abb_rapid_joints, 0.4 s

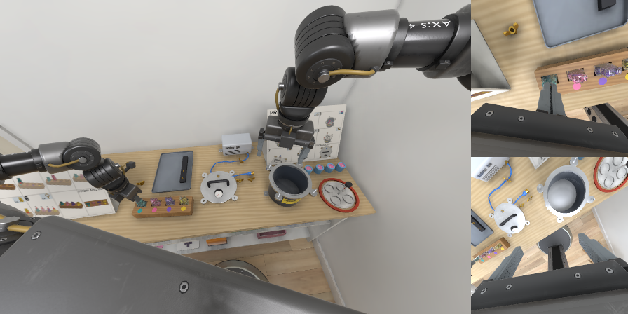R joints 115 6 -98 105 -79 23 -171, 456 -34 1134, 0 0 -100, 0 -100 0, 110. L joints 40 84 -67 123 -68 -20 116, 302 494 875, 5 1 -100, -14 -99 -2, 1. Torso joints 802. Base. Camera 125 19 1493, 62 16 -77, 25 -97 0
T_ROB_R: MoveAbsJ [115.0,6.2,-97.7,104.6,-78.8,22.8,-171.1], vmax, fine, tool0;
T_ROB_R: g_MoveTo 110.0;
T_ROB_L: MoveAbsJ [40.0,83.9,-66.6,123.3,-68.1,-20.4,116.2], vmax, fine, tool0;
T_ROB_L: g_MoveTo 1.1;
Set_torso [801.7];
Set_base [0.0,0.0,0.0];

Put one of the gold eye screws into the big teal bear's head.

T_ROB_L: MoveAbsJ [40.3,84.1,-66.3,123.8,-68.7,-20.1,116.7], vmax, fine, tool0;
T_ROB_L: g_MoveTo 0.2;
Set_base [-0.1,0.1,0.0];
